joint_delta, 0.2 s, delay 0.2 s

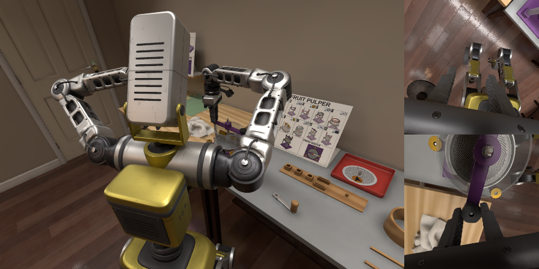R joints 116 15 -101 83 -64 90 -21, 449 -26 263, -1 0 -100, -100 7 1, 28. L joints 139 54 -94 131 -45 97 -103, 246 174 323, 0 0 -100, -4 -100 0, 48. Torso joints 363. Base. Camera -339 -269 704, 78 31 -54, 31 -95 -10

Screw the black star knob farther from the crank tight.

R554492429506560452995472 L502499501498502502500500 T498 B500500500
